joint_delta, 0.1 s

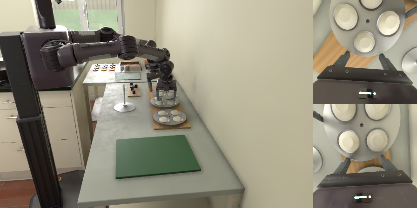R joints 97 9 -122 52 -58 27 74, 651 -100 925, 8 17 -98, 91 -41 0, 91. L joints 93 8 -113 44 -66 23 63, 655 71 928, 7 -16 -98, -93 -36 -1, 90. Torso joints 757. Base. Camera 119 -1253 1474, 34 84 -42, 93 -37 1

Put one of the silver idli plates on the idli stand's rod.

R500498501500505503495499 L499499501500504505494499 B500502503
